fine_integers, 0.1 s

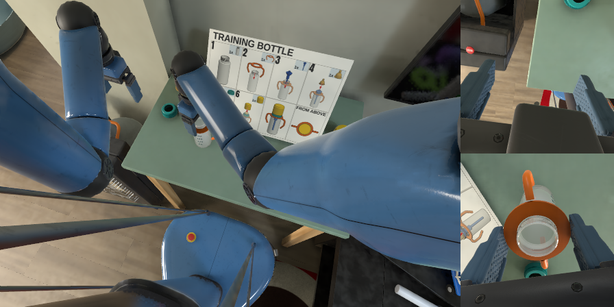R 367 135 126, 0 0 -100, -98 21 0, 71. L 348 363 197, 0 0 -100, 0 -100 0, 94. Base. Camera 11 -91 764, 40 15 -90, 33 -94 0
36663,13497,12594,-19722,24408,3,7095,34823,36319,19655,31390,5,-27,9400,0,0,0

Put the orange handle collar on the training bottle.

36651,13488,12435,-19716,24403,4,6164,34818,36323,19657,31399,5,-13,9400,-1,-5,-1
